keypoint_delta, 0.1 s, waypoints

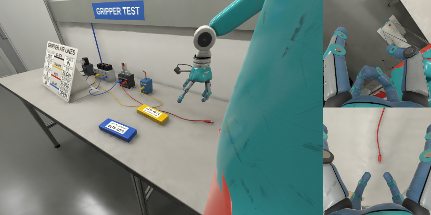R 152 275 468, 7 100 -2, 87 -5 49, 109, tips 0 -95 109, 95 0 109, 0 28 123, -28 0 123. L -311 -186 57, 0 100 0, 54 0 84, 50, tips 0 32 123, 73 0 123, 0 -32 123, 17 0 79. Base. Head -57 35. Camera 414, 0 58 81, 100 0 0

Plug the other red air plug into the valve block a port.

R512527499495501497503500502t500499499i500500501m500500500r500500500 L500500500503501504498501496t500500500m500500500r500500500 B500500500 E502500
